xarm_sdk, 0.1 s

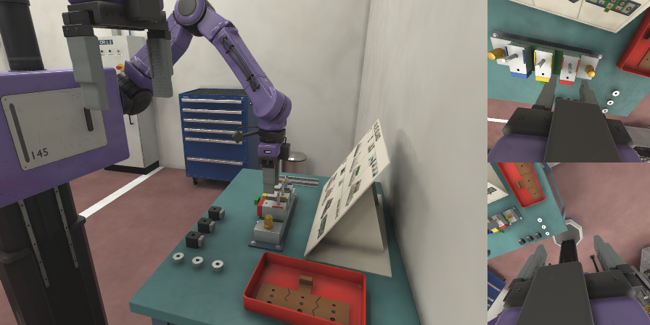R 479 -105 424, 0 0 -100, 0 -100 0, 94. L 498 296 136, 1 0 -100, 18 -98 0, 47. Base. Camera 773 -366 468, -44 82 -35, 88 47 -2
right.set_servo_cartesian([478.6, -104.8, 424.2, 180.0, 0.0, -0.1])
right.set_gripper_position(850)
left.set_servo_cartesian([498.2, 296.4, 136.4, 179.9, -0.3, 10.5])
left.set_gripper_position(422)
base.move(0.0, 0.0, 0.0)

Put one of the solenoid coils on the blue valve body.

right.set_servo_cartesian([478.2, -105.2, 424.4, 180.0, -0.1, -0.1])
left.set_servo_cartesian([456.4, 290.8, 151.3, 180.0, -0.1, 10.5])
base.move(0.2, -0.1, 0.0)
